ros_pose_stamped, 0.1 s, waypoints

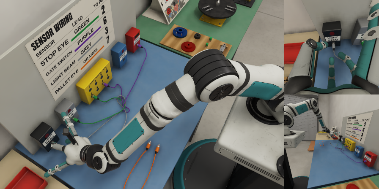R 656 461 109, 87 5 -49, -41 -49 -77, 42, tips 0 -29 147, 113 -36 129, 17 23 146, -17 23 147, -106 -34 135. Base. Camera 207 618 958, 30 -49 -82, -86 -51 -1
pose: {position: {x: 0.6557, y: 0.4610, z: 0.1094}, orientation: {x: -0.752, y: 0.426, z: -0.424, w: 0.271}}
gripper: {position: 0.0416}
thumb: {thumb_x: 0.0000, thumb_y: -0.0292, thumb_z: 0.1469}
index: {index_x: 0.1127, index_y: -0.0363, index_z: 0.1288}
middle: {middle_x: 0.0170, middle_y: 0.0230, middle_z: 0.1463}
ring: {ring_x: -0.0168, ring_y: 0.0232, ring_z: 0.1467}
little: {little_x: -0.1059, little_y: -0.0342, little_z: 0.1354}
base: {forward: 0.0000, left: 0.0000, turn_left: 0.000}

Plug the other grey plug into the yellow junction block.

pose: {position: {x: 0.6344, y: 0.4485, z: 0.1125}, orientation: {x: -0.814, y: 0.378, z: -0.366, w: 0.246}}
gripper: {position: 0.0420}
index: {index_x: 0.1128, index_y: -0.0363, index_z: 0.1287}
middle: {middle_x: 0.0171, middle_y: 0.0231, middle_z: 0.1462}
ring: {ring_x: -0.0172, ring_y: 0.0237, ring_z: 0.1466}
little: {little_x: -0.1093, little_y: -0.0356, little_z: 0.1323}
base: {forward: 0.0003, left: 0.0001, turn_left: 0.000}
